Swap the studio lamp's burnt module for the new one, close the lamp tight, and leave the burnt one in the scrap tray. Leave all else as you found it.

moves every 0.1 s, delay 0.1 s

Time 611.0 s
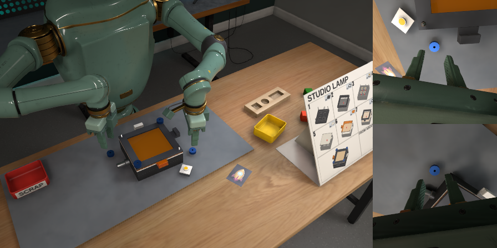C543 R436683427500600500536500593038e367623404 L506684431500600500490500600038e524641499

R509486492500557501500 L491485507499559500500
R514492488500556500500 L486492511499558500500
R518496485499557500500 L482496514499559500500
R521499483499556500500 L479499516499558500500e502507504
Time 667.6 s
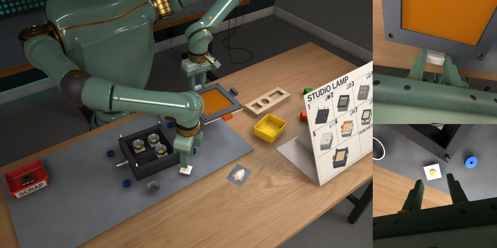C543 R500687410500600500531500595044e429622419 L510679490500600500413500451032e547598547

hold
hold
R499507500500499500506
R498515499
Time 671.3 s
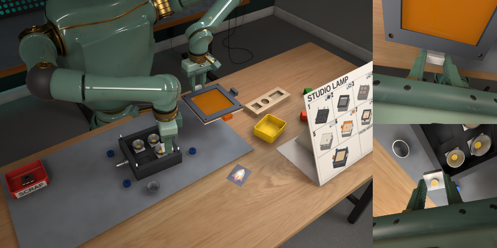C543 R483674413501600499476501597033e411611410 L510679490500600500413500451032e547598547

R460515511501487501500
R475523507501488501500
R489524504501491501500
R496519502500494500500
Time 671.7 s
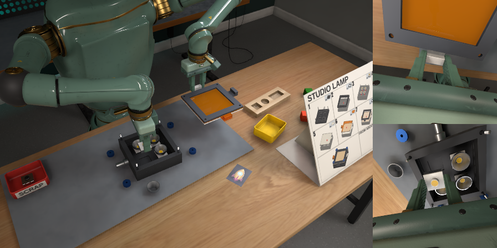C543 R467679417500600500458500591033e397612405 L510679490500600500413500451032e547598547

R499510500
R499504500
hold
hold
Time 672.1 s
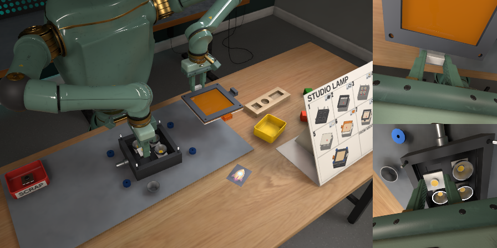C543 R466685417500600500454500589033e396615405 L510679490500600500413500451032e547598547

hold
hold
R500498501
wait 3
R500509501500499500500
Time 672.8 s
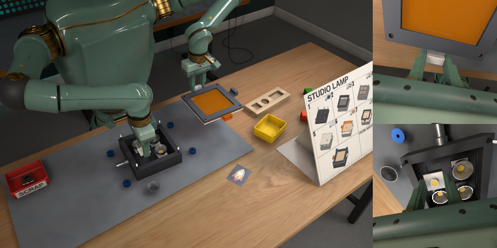C543 R467685417500600500454500589033e397615405 L510679490500600500413500451032e547598547

R500518502
R500521501
R500519501
R500514501
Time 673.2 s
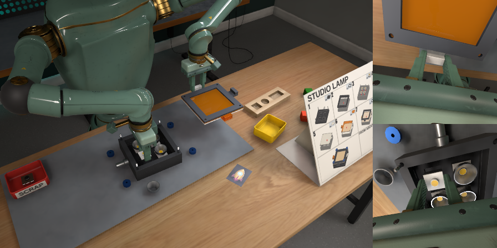C543 R467691418500600500453500588033e398618404 L510679490500600500413500451032e547598547

R499509501
hold
hold
hold
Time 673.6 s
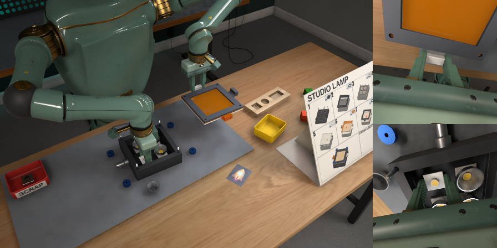C543 R467695418500600500453500588033e398621404 L510679490500600500413500451032e547598547

R500500501500500500514
R500500501500500500509
hold
hold
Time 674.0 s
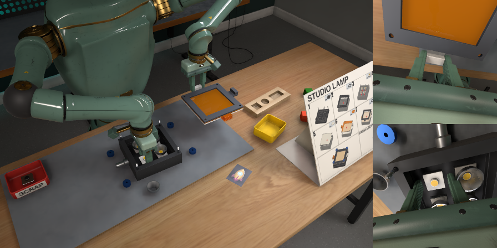C543 R467695418500600500453500588043e398621404 L510679490500600500413500451032e547598547

R499495500500498500500
R499488500500494500500
R500477499500489500500
R500466498500483500500
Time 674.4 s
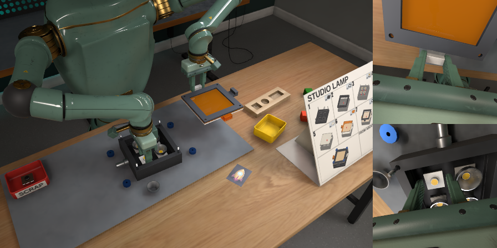C543 R467693418500600500450500586042e398620404 L510679490500600500413500451032e547598547

R502464491500479500500
R506472478500478500500
R511484464500478501500
R514494453500478501500
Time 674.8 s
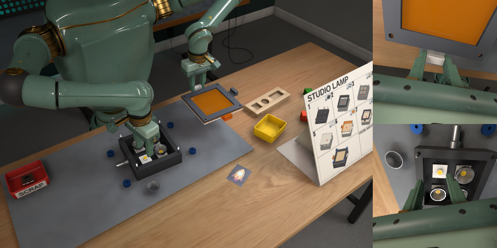C543 R468680413501600500428501569042e397612405 L510679490500600500413500451032e547598547

R514503453500477500500
R511511461500477500500
R507516475499481500500
R503517489499486499500
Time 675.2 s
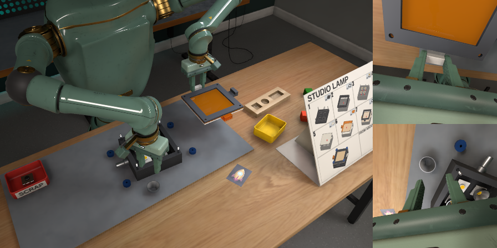C543 R474681395500600501409499542042e403612407 L510679490500600500413500451032e547598547

R500513498499492499500
R499506500
hold
R500500500500500500500
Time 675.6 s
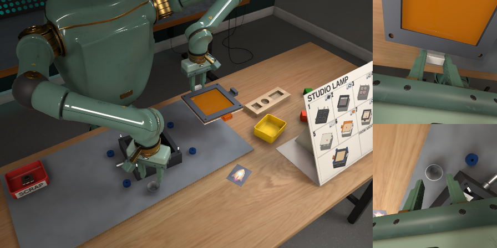C543 R474686392500600500404500529042e405616407 L510679490500600500413500451032e547598547

hold
hold
R500507501500500500510
R500515501
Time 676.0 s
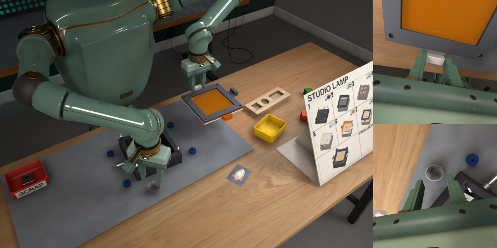C543 R474686392500600500404500529042e405616407 L510679490500600500413500451032e547598547

R500520501
R500520501
R500516501
R499512501
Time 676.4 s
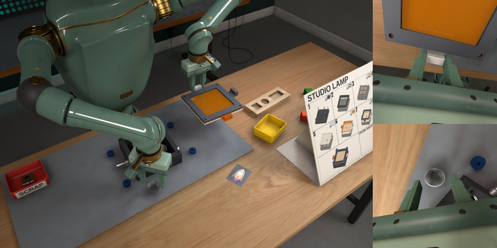C543 R475694392500600500404500529052e406620407 L510679490500600500413500451032e547598547

R499506500
hold
hold
hold
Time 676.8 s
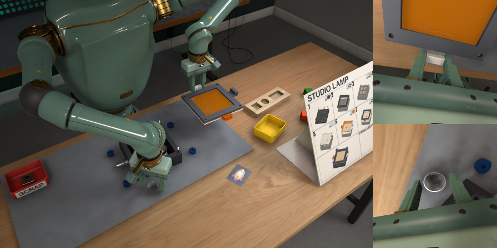C543 R475697392500600500404500529052e407622407 L510679490500600500413500451032e547598547

R500499501500500500484
hold
hold
hold
R499495500
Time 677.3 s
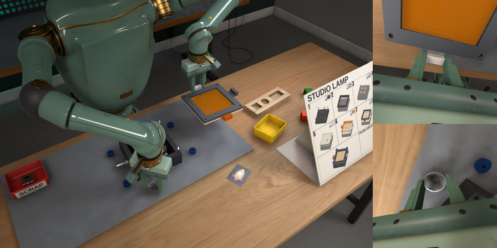C543 R475697392500600500404500529040e407622407 L510679490500600500413500451032e547598547

R499487500
R499474501
R499461501
R497457507
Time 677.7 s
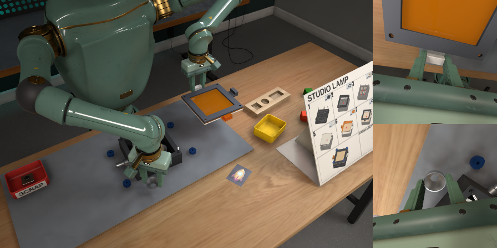C543 R475690392500600500404500529040e406619407 L510679490500600500413500451032e547598547

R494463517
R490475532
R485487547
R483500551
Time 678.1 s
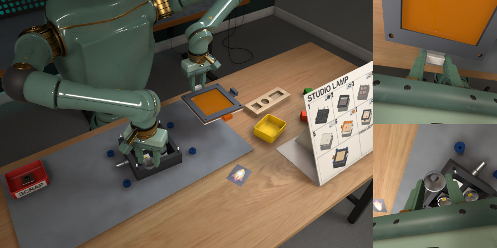C543 R472677401500600500404500529040e401610407 L510679490500600500413500451032e547598547

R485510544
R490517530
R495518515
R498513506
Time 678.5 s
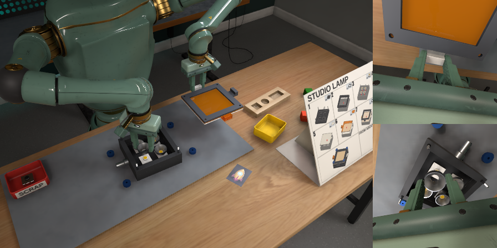C543 R467681417500600500404500529040e397610406 L510679490500600500413500451032e547598547

R499506502
hold
hold
R500506500
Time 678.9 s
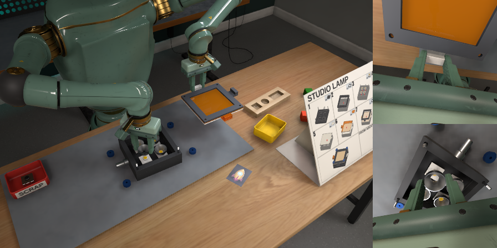C543 R467684418500600500404500529040e397612405 L510679490500600500413500451032e547598547

R500513500
R500515501
R500512501
R500508500
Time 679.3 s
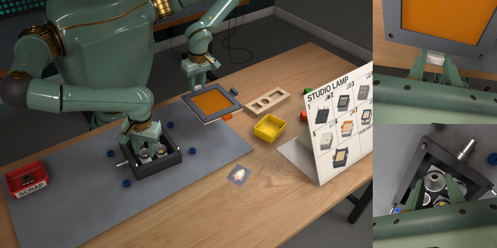C543 R467689418500600500404500529040e398614405 L510679490500600500413500451032e547598547

R499506500
hold
R500501501
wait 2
R499500500500500500514
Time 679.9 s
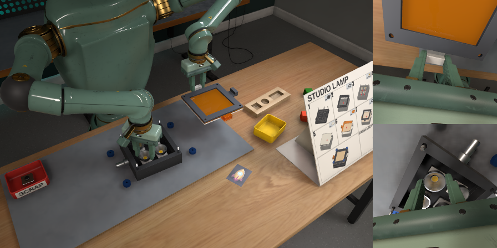C543 R467691418500600500404500529040e398616405 L510679490500600500413500451032e547598547

R499500500500500500511
hold
hold
R500498501 L499498500
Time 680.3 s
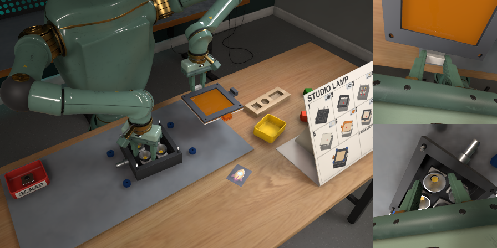C543 R467691418500600500404500529051e398616405 L510679490500600500413500451032e547598547

R500491501 L497498498
R500481501 L494498495
R499468500 L489498492
R499459499 L484498488
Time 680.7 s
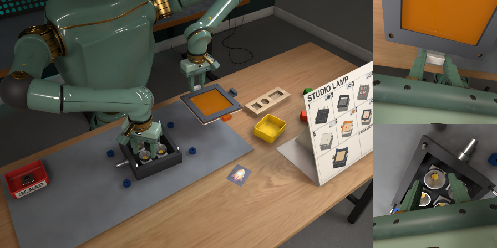C543 R467687418500600500404500529051e398614405 L509679489500600500413500451032e547598545

R496458495 L478498484
R493463488 L474499481
R487476476 L471499479
R481488465 L471498478
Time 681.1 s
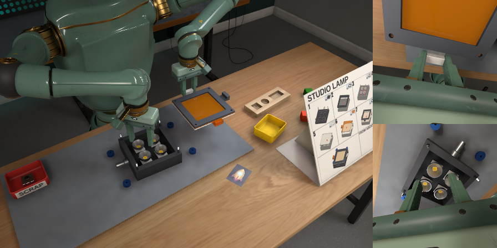C543 R465671415500600500404500529051e394605406 L501679483500600500413500451032e543595534

R477496459 L471498477499501500500
R477499459 L471498477
R482500468 L471498478
R488499478 L470498478
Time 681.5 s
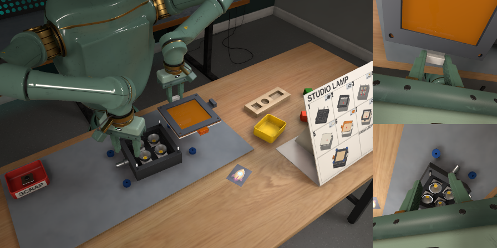C543 R457668399500600501404500529051e385604405 L489679473500600501413500451032e535594519

R494499489 L470498478498501500500
R498499497499500500500 L471498478
L472498479
L471498479
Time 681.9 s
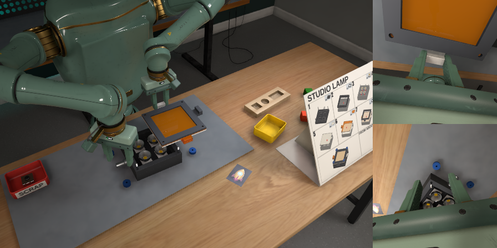C543 R454668393500600500404500529051e382605405 L476679464500600500412500452032e525594507

L471498478
R499500500 L473498479
L477498483
L482498487498501500500
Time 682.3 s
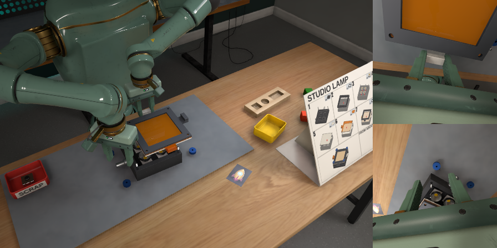C543 R453668393500600500404500529051e382605405 L465679454500600500412500452032e515595498

L487498490
L492499493
R500499501 L496499497499500499500
hold
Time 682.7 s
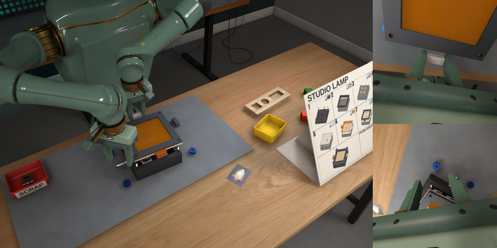C543 R453668393500600500404500529051e382605405 L459679450500600499412499453032e509596494

hold
hold
L501504500
L501509501
L500512501
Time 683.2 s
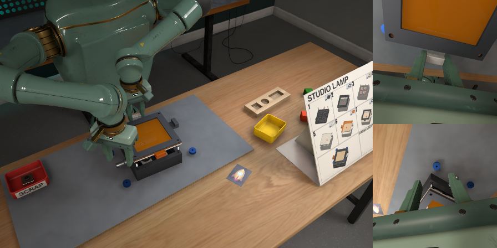C543 R454668393500600500404500529051e382605405 L459680449500600499412500453032e509597493

L500511501
L500509500
L500507500
L500504500
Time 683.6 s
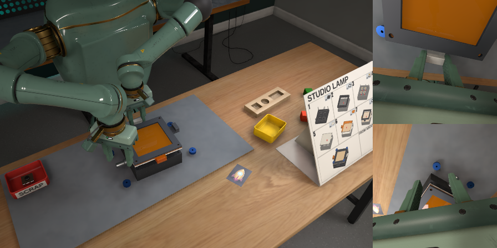C543 R454668393500600500404500529051e382605405 L459685450500600500412500453032e509600492

L500500500
hold
hold
hold
L500500500
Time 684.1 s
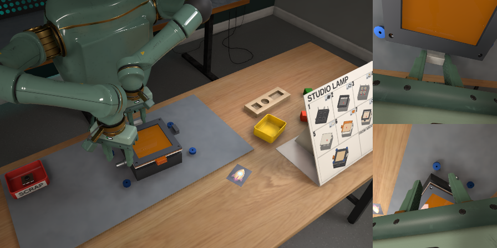C543 R454668393500600500404500529051e382605405 L459686450500600500412500453032e509601492

L500502500
L500505500
L500507500
L500506500
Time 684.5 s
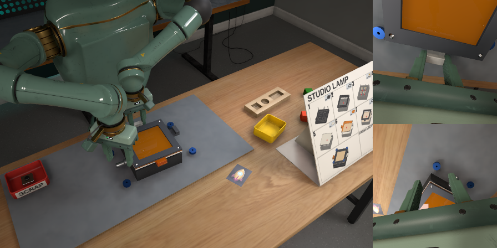C543 R453668393500600500404500529051e382605405 L459688450500600500412500453032e509602491

L500504500
hold
hold
hold
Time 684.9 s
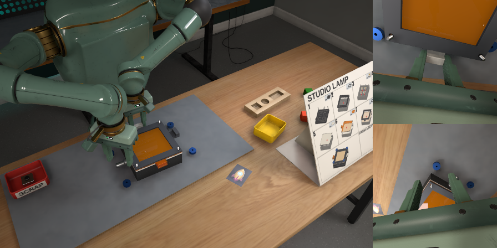C543 R453668393500600500404500529051e382605405 L459690450500600499412500453032e508603491

L500500501501500500514
L500500501501500500513
L500500500500500500500
L500499500
